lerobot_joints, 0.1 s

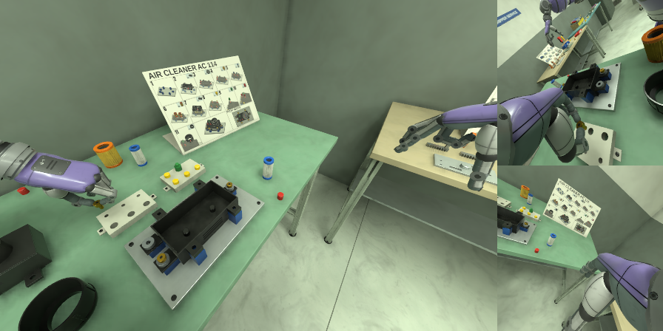R joints 109 91 -58 116 99 -72 1, 438 -349 1052, -1 0 -100, 90 43 -1, 96, tips 15 -12 123, 23 106 124, 6 106 125, -10 41 66. L joints 62 86 -31 107 120 -69 -72, 427 331 941, 15 -1 -99, -14 99 -3, 4, tips 17 -33 106, 18 -60 108, 7 -44 67, -10 -42 60. Torso joints 380. Base. Head 0 41. Camera 186 0 1267, 75 0 -66, 0 -100 0
{"right_j1.pos": 109.0, "right_j2.pos": 91.2, "right_j3.pos": -58.4, "right_j4.pos": 116.4, "right_j5.pos": 98.9, "right_j6.pos": -71.5, "right_j7.pos": 1.2, "right_grip.pos": 100, "right_thumb_x.pos": 15.3, "right_thumb_y.pos": -12.4, "right_thumb_z.pos": 123.0, "right_index_x.pos": 23.2, "right_index_y.pos": 106.4, "right_index_z.pos": 124.0, "right_middle_x.pos": 6.0, "right_middle_y.pos": 105.9, "right_middle_z.pos": 125.5, "right_ring_x.pos": -9.9, "right_ring_y.pos": 40.6, "right_ring_z.pos": 66.0, "left_j1.pos": 61.9, "left_j2.pos": 86.2, "left_j3.pos": -30.8, "left_j4.pos": 106.8, "left_j5.pos": 119.9, "left_j6.pos": -68.8, "left_j7.pos": -71.8, "left_grip.pos": 4, "left_thumb_x.pos": 17.4, "left_thumb_y.pos": -32.9, "left_thumb_z.pos": 106.2, "left_index_x.pos": 18.1, "left_index_y.pos": -59.9, "left_index_z.pos": 107.8, "left_middle_x.pos": 6.6, "left_middle_y.pos": -43.5, "left_middle_z.pos": 67.2, "left_ring_x.pos": -9.9, "left_ring_y.pos": -41.7, "left_ring_z.pos": 59.8, "t1.pos": 379.7, "forward.pos": 0.0, "left.pos": 0.0, "turn_left.pos": 0.0, "pan.pos": 0.1, "tilt.pos": 41.2}

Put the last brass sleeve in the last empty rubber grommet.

{"right_j1.pos": 109.0, "right_j2.pos": 91.2, "right_j3.pos": -58.4, "right_j4.pos": 116.4, "right_j5.pos": 98.9, "right_j6.pos": -71.5, "right_j7.pos": 1.2, "right_grip.pos": 100, "right_thumb_x.pos": 15.3, "right_thumb_y.pos": -12.4, "right_thumb_z.pos": 123.1, "right_index_x.pos": 23.1, "right_index_y.pos": 105.8, "right_index_z.pos": 124.6, "right_middle_x.pos": 6.0, "right_middle_y.pos": 105.7, "right_middle_z.pos": 125.4, "right_ring_x.pos": -9.9, "right_ring_y.pos": 40.6, "right_ring_z.pos": 66.1, "left_j1.pos": 63.0, "left_j2.pos": 84.1, "left_j3.pos": -29.9, "left_j4.pos": 113.7, "left_j5.pos": 119.3, "left_j6.pos": -71.8, "left_j7.pos": -71.1, "left_grip.pos": 0, "left_thumb_x.pos": 17.4, "left_thumb_y.pos": -34.9, "left_thumb_z.pos": 105.2, "left_index_x.pos": 19.1, "left_index_y.pos": -55.9, "left_index_z.pos": 105.8, "left_middle_x.pos": 6.6, "left_middle_y.pos": -44.5, "left_middle_z.pos": 66.2, "left_ring_x.pos": -9.9, "left_ring_y.pos": -41.7, "left_ring_z.pos": 58.8, "t1.pos": 379.6, "forward.pos": 0.0, "left.pos": -0.1, "turn_left.pos": 0.0, "pan.pos": 0.1, "tilt.pos": 41.2}
